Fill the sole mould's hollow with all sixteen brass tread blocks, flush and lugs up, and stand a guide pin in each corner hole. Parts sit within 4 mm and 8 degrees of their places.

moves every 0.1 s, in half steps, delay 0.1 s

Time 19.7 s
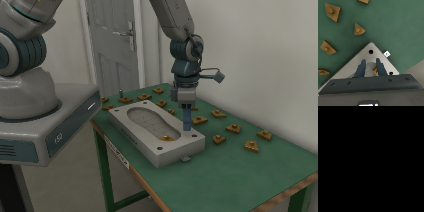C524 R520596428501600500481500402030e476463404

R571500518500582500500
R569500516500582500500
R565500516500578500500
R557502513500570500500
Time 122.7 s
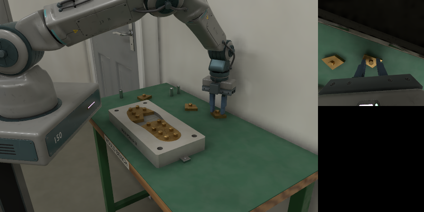C524 R552610480500600499581500442029e502502427

hold
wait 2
R492486497500504500500
R478470496500514500500
R451440490500534500500
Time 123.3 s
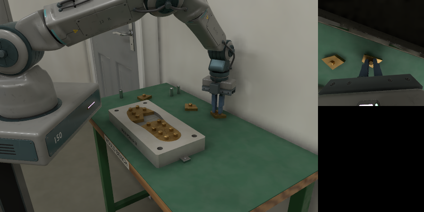C524 R551609479500600499581500441012e502501427

R419418483500552500500
R396418477500568500500
R382438472500578502500
R376466471500582502500e432404502
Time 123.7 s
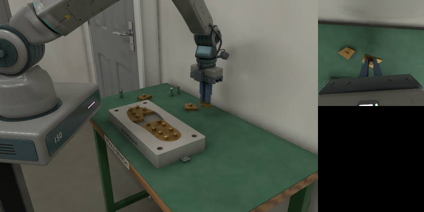C524 R537595476501600500557499418012e493481424

R376484471500582502500e433420512
R376496469500582502500
R380498472500582502500
R390498472500576500500
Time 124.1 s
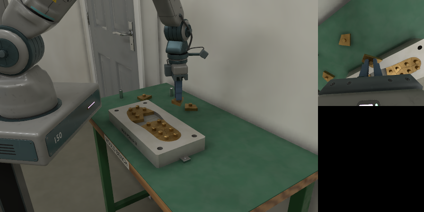C524 R512591470500600500502500400012e478463427

R404500476500564500500
R429510482500546500500
R455520488500530502500
R480528494500516502500
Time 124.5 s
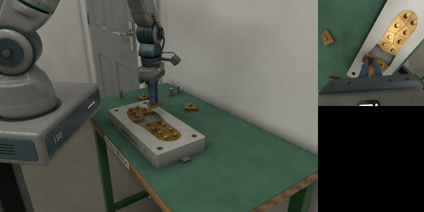C524 R492592466501600500457501410012e467455434

R492530497
R498522500
R500512500
hold
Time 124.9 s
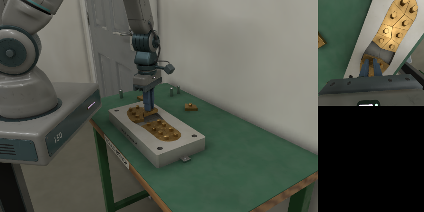C524 R489597465500600500451500413012e469457438

hold
hold
R500502500
R500504498
R500508498
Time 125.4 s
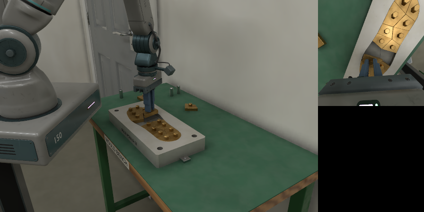C524 R489598465500600500451500413012e469458439

R498508500
R498510502
R500508504
R499508506
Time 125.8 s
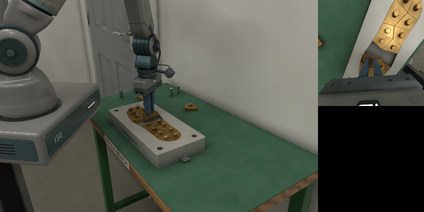C524 R489600465500600500451500413012e470459440

R497506510
R497506510
R497504508
R498504504
